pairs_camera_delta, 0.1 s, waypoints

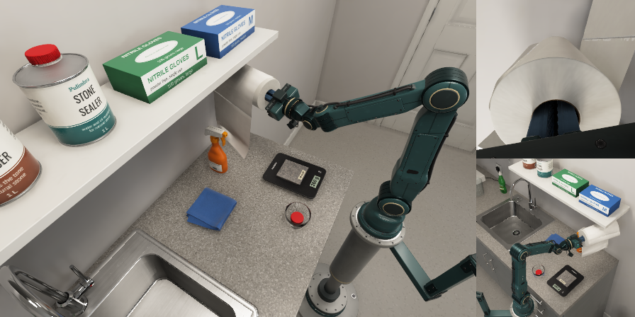R 82 -234 879, -66 -53 54, -65 75 -6, 7. Camera 819, -4 -69 -73

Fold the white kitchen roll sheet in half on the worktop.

position x=+0 y=+0 z=+0 rotation rx=-0.2 ry=-0.4 rz=+0.5 grip=+19
